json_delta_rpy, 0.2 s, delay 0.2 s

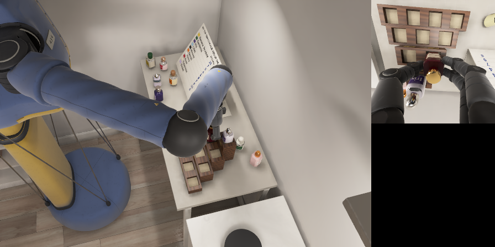R 707 -293 166, 0 0 -100, 0 100 0, 39, tips 0 -31 176, 15 30 178, -15 31 178. Base. Camera 383 -1058 1456, 14 54 -83, 97 -25 1

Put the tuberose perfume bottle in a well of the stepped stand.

{"arm": {"position": {"x": -0.1, "y": 0.3, "z": -3.8}, "grip": 0.16}}
